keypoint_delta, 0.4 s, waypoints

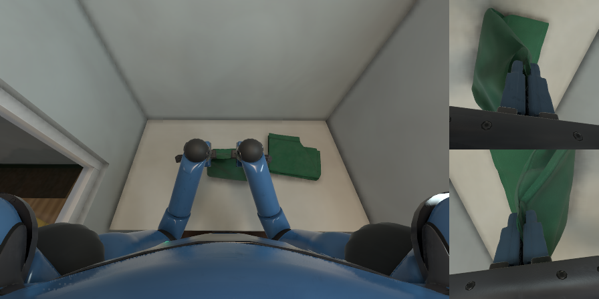R 65 626 365, -6 90 43, -3 43 -90, 7. L -73 627 366, 6 90 43, -3 -43 90, 7. Base. Head 0 57. Camera 879, 0 84 54, 100 0 0

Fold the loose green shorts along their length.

R500522549500502497500499506 L500522548499502497499498505 B500500500 E499500
